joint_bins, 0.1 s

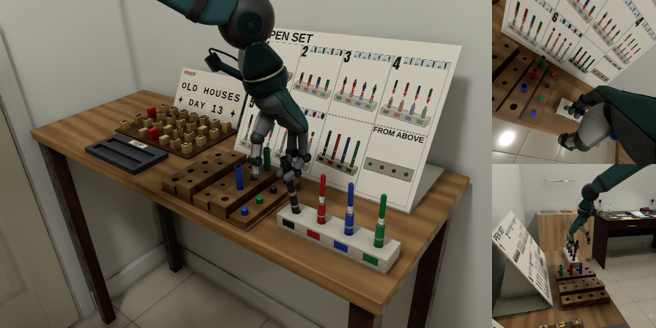R joints 20 40 84 41 -22, 613 -196 923, -39 -10 -92, 92 -1 -39, 40, tips 15 19 125, 23 73 125, 6 76 125. Torso joints 605. Camera 322 -692 1257, 39 78 -48, 88 -48 -7

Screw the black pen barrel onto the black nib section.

128 128 128 128 128 67 128 128 128 128 128 128 128 128 128 128
